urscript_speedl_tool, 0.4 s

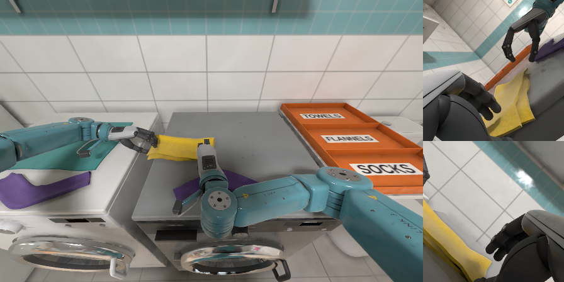R -25 348 325, -7 73 68, -8 -68 73, 37, tips 15 21 125, 21 73 125, 4 73 126. L -243 376 405, 58 81 7, -80 59 -10, 37, tips 15 -21 124, 21 -73 126, 4 -73 125. Base. Head 0 40. Camera 392, 0 65 76, 100 0 0

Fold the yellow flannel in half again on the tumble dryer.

speedl(in_tool([0.000, 0.000, 0.000, 0.00, 0.00, 0.00]), a=5) # right
rq_move(157) # right
set_thumb([0.000, 0.000, 0.000]) # right
set_index([0.000, 0.000, 0.000]) # right
set_middle([0.000, 0.000, 0.000]) # right
speedl(in_tool([0.026, -0.010, 0.029, 0.00, 0.00, 0.00]), a=5) # left
rq_move(156) # left
set_thumb([0.000, 0.000, 0.000]) # left
set_index([0.000, 0.000, 0.000]) # left
set_middle([0.000, 0.000, 0.000]) # left
set_base([0.000, 0.000, 0.000])
set_head([0.00, 0.00])
